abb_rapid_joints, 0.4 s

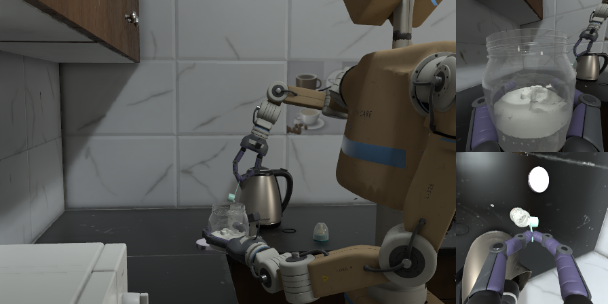R joints 125 109 -113 99 -79 -3 85, 282 -606 194, 39 4 -92, 92 -8 39, 0, tips 0 -6 145, 0 6 146. L joints 9 -5 -28 67 -39 18 82, 382 -123 158, 42 -90 14, -91 -42 0, 58, tips 0 41 144, 0 -35 145. Torso joints 676. Camera 473 1042 485, -9 -99 -12, -100 9 0
T_ROB_R: MoveAbsJ [124.6,108.9,-112.8,99.4,-78.9,-3.3,85.1], vmax, fine, tool0;
T_ROB_R: g_MoveTo 0.0;
T_ROB_R: Set_thumb [0.0,-5.8,145.2];
T_ROB_R: Set_index [0.0,6.1,145.9];
T_ROB_L: MoveAbsJ [9.1,-4.9,-27.6,67.1,-38.9,18.4,81.9], vmax, fine, tool0;
T_ROB_L: g_MoveTo 58.5;
T_ROB_L: Set_thumb [0.0,40.5,144.2];
T_ROB_L: Set_index [0.0,-34.5,144.7];
Set_torso [676.1];

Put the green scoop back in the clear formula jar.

T_ROB_R: MoveAbsJ [122.0,124.3,-111.6,110.2,-67.1,-7.4,77.9], vmax, fine, tool0;
T_ROB_R: g_MoveTo 0.3;
T_ROB_R: Set_thumb [0.0,19.7,129.2];
T_ROB_R: Set_index [0.0,-34.5,113.6];
T_ROB_L: MoveAbsJ [9.1,-4.9,-27.6,67.0,-38.9,18.3,81.9], vmax, fine, tool0;
T_ROB_L: g_MoveTo 43.6;
T_ROB_L: Set_thumb [0.0,6.1,135.3];
T_ROB_L: Set_index [0.0,9.2,127.9];
